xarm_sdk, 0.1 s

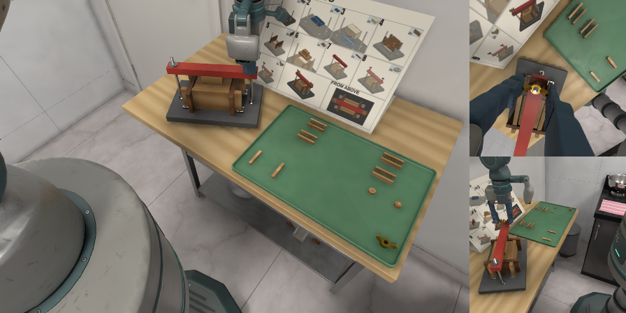R 613 -43 964, 0 0 -100, -97 -26 0, 42. Camera 47 -293 1412, 53 29 -80, 43 -90 -5
arm.set_servo_cartesian([613.0, -43.3, 964.2, -180.0, 0.3, -75.0])
arm.set_gripper_position(396)

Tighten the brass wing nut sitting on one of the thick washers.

arm.set_servo_cartesian([612.0, -43.2, 963.9, -180.0, 0.3, -75.1])
arm.set_gripper_position(340)
